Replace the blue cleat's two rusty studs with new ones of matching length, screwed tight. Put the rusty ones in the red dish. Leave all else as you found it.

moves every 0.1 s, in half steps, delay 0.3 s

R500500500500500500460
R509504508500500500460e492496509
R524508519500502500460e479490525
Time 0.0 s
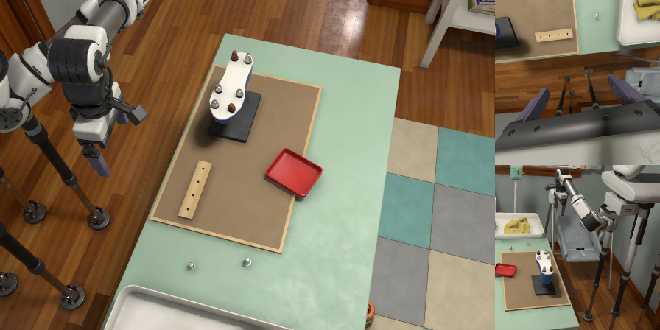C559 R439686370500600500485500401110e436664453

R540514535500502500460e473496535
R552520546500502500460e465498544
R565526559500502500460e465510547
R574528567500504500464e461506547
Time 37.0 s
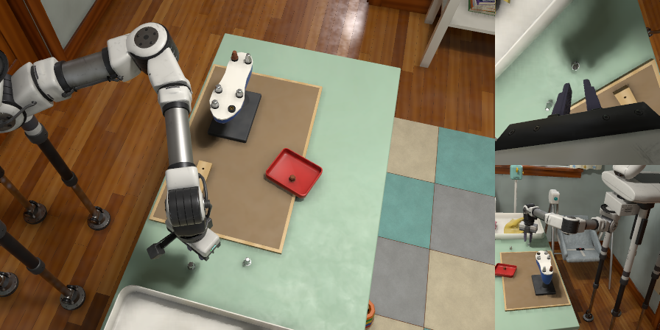C559 R473750340500600500423500564024e453681427

hold
hold
hold
hold
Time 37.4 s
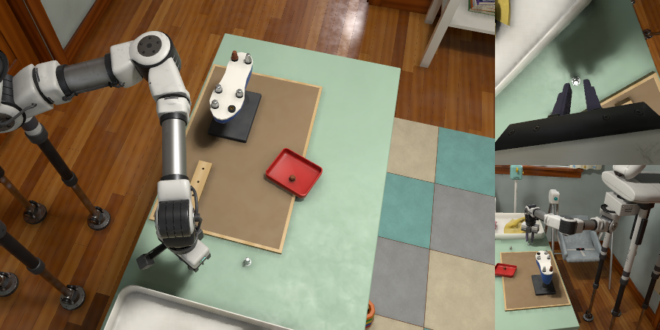C559 R469754336499600500424500565024e454683425

hold
hold
R503518499500498500500
R504534498500496500500
R504536498
R503524499
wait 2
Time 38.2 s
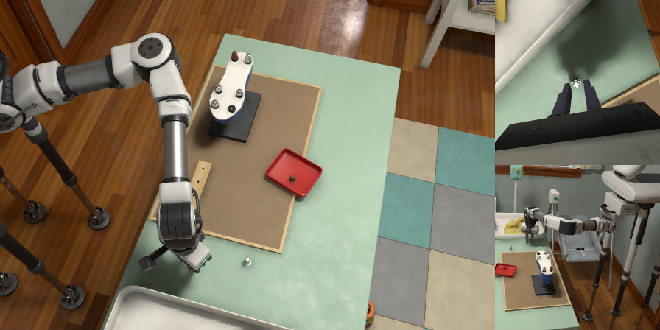C559 R470757336499600500424500564024e454685424

R500500500
hold
hold
R500500500500500500476
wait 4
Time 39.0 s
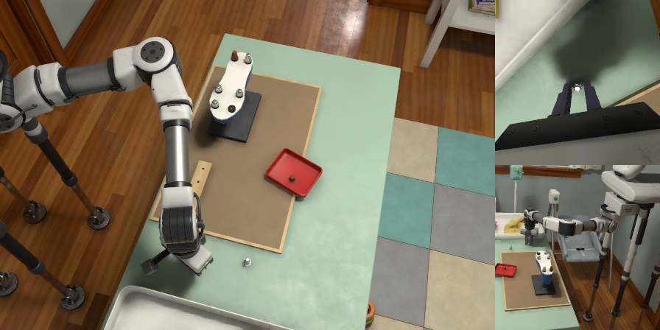C559 R470760336499600500423500564024e455686424

hold
R501490503
R502474508
R506456525500496500500
R513446545500490500500
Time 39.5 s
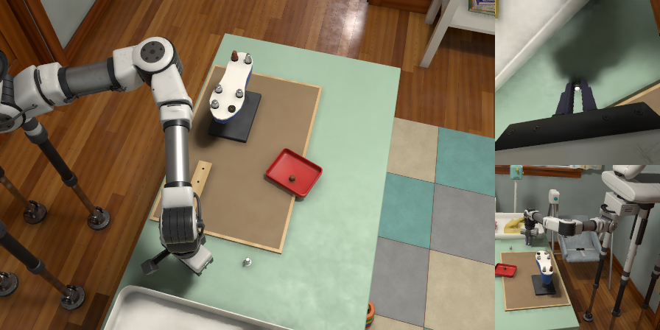C559 R470760336499600500423500564015e455686424

R518442568500486500500
R522442585502482501500
R523442595502478501500
R524444598502476501500
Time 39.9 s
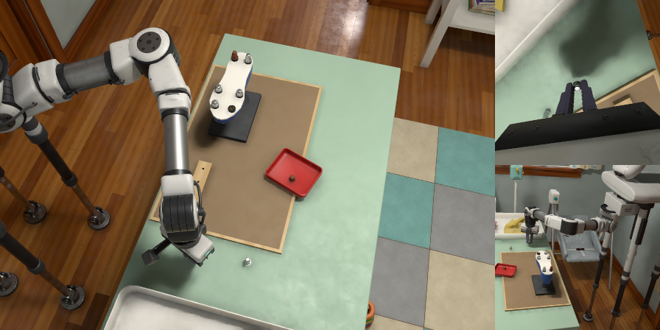C559 R471753340500600500421500562015e453682428

R526444599500476500500
R528446598500474500500e455478569
R527446600500472500500e453478565
R529444601500470500500e452478558
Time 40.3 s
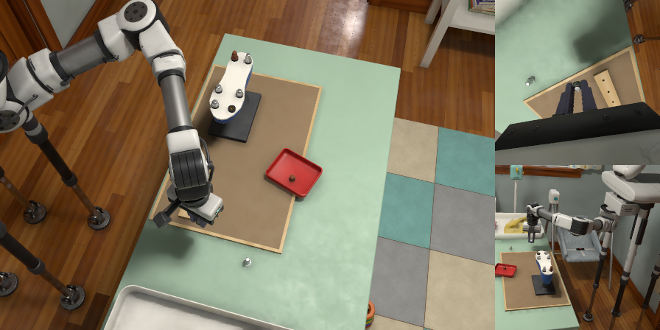C559 R476741358500600500413500550015e446675444

R530442603502470501500e450474554
R529444601502470501500e452476546
R526446601502468501500e452478542
R525448600500466500500
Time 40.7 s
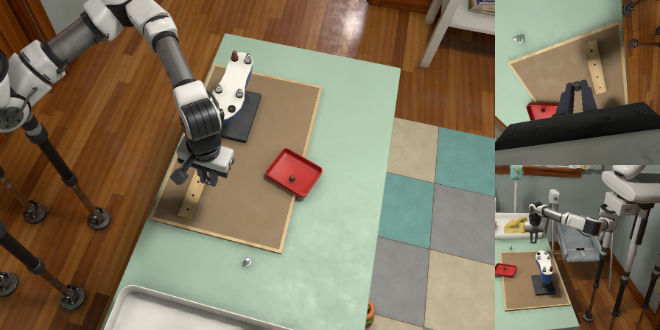C559 R481730379500600499405500532015e436670457

R526448599500468500500
R526450594500470500500
R524458586502472501500
R519468574502476501500
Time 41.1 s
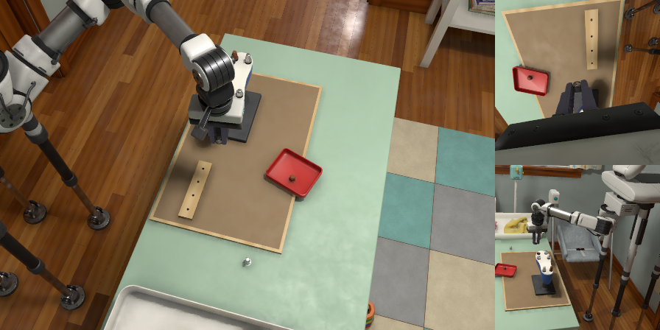C559 R487719399500600499401500511015e426666466

R514482555500482500500
R507500532500490500500
R504508514
hold
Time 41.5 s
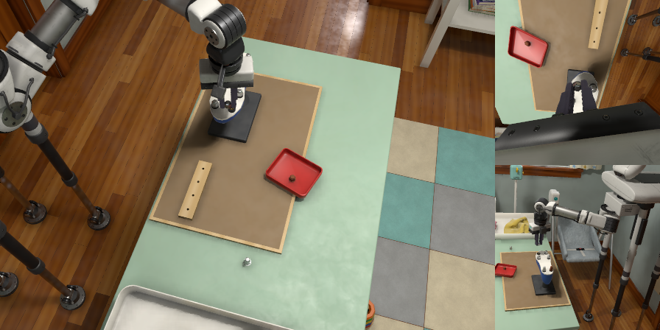C559 R492710416499600500400499491015e420662470

R500502500
hold
hold
hold
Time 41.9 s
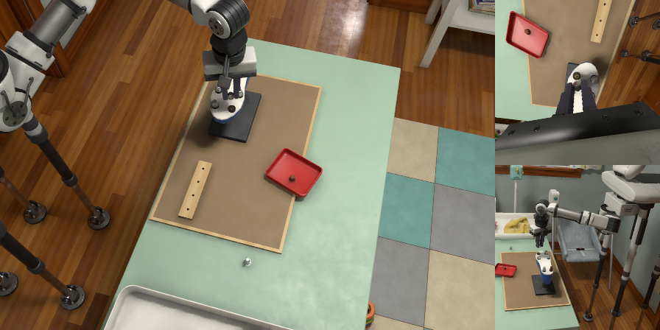C559 R493710421499600499401499486015e418662471

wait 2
R503514499
R503526499
R503532499
R500526500
R500520500
R500514500
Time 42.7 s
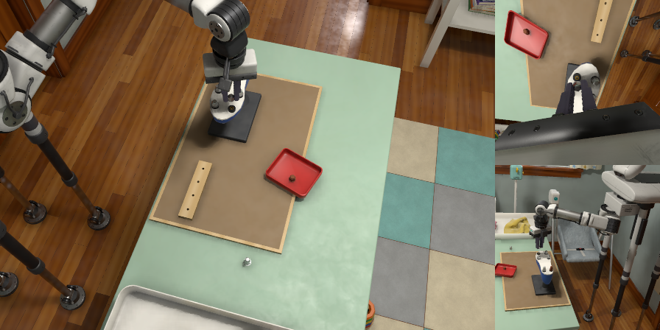C559 R493713421499600499401499487015e419664471

hold
hold
hold
hold
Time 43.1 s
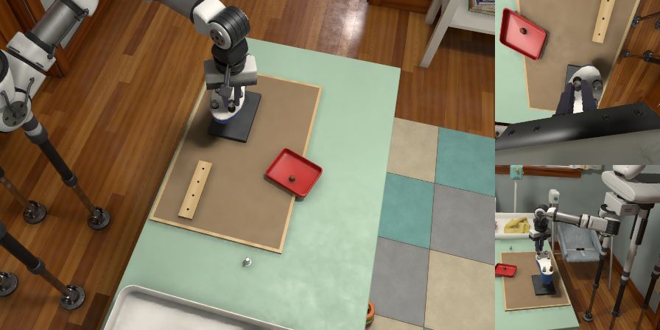C559 R493717421499600500401499487015e419665472

hold
R500502500
hold
R500506500
R502510501
R502510501
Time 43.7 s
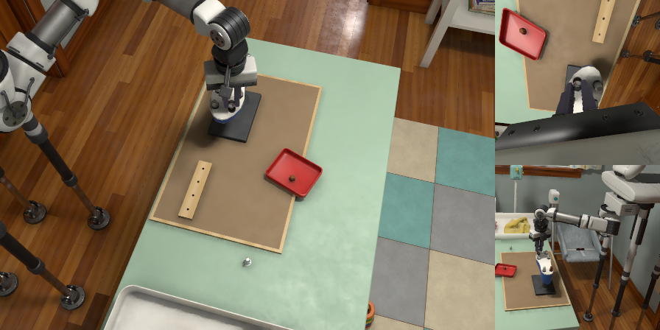C559 R493717421499600500401499487015e419665472

R500508500
R500506500
R502504501
hold
